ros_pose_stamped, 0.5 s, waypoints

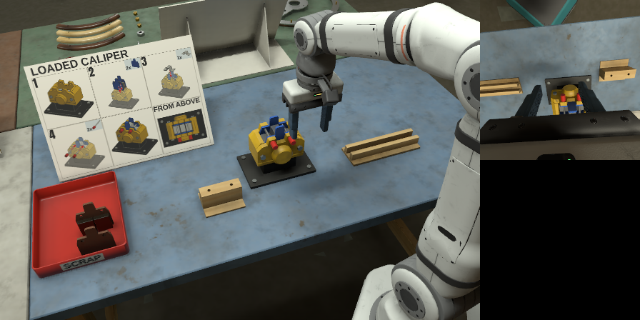R 370 -224 1038, 0 0 -100, 72 69 0, 60. Base. Camera 162 482 1661, 34 -63 -70, -90 -44 -4
pose: {position: {x: 0.3703, y: -0.2238, z: 1.0379}, orientation: {x: 0.392, y: 0.920, z: -0.001, w: 0.001}}
gripper: {position: 0.0603}
base: {forward: 0.0000, left: 0.0000, turn_left: 0.000}

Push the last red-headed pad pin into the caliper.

finished: true
